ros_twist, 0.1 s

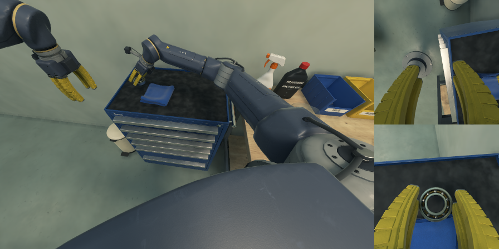R 792 -19 1048, 46 46 -76, 72 -69 1, 64. L 638 201 1129, 0 0 -100, 81 -58 0, 60. Camera 87 -29 1475, 54 -23 -81, -40 -92 0

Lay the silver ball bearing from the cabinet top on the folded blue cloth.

right_twist: {linear: {x: -0.179, y: -0.145, z: 0.002}, angular: {x: 0.00, y: 0.00, z: 0.00}}
right_gripper: {position: 0.047}
left_twist: {linear: {x: 0.000, y: 0.000, z: 0.000}, angular: {x: 0.00, y: 0.00, z: 0.00}}
left_gripper: {position: 0.060}
